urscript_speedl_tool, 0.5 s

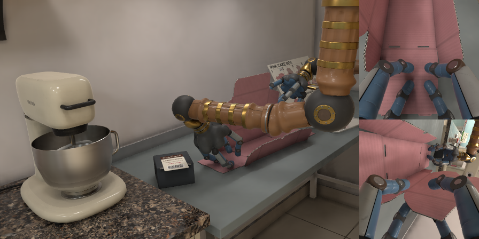R 388 351 1339, -73 46 -50, -65 -70 31, 60, tips 0 -40 179, 40 0 179, 0 40 179, -40 0 179. L 142 459 1081, 52 77 37, 86 -45 -26, 39, tips 0 29 179, 29 0 179, 0 -29 179, -29 0 179. Base. Camera 1351, -2 27 96, 100 8 0

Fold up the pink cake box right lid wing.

speedl(in_tool([-0.051, 0.060, -0.001, -0.05, -0.07, 0.55]), a=5) # right
rq_move(177) # right
set_thumb([0.000, 0.000, 0.000]) # right
set_index([0.000, 0.000, 0.000]) # right
set_middle([0.000, 0.000, 0.000]) # right
set_ring([0.000, 0.000, 0.000]) # right
speedl(in_tool([0.000, 0.000, 0.000, 0.00, 0.00, 0.00]), a=5) # left
rq_move(174) # left
set_thumb([0.000, 0.000, 0.000]) # left
set_index([0.000, 0.000, 0.000]) # left
set_middle([0.002, -0.002, 0.000]) # left
set_ring([0.000, 0.000, 0.000]) # left
set_base([0.000, 0.000, 0.000])
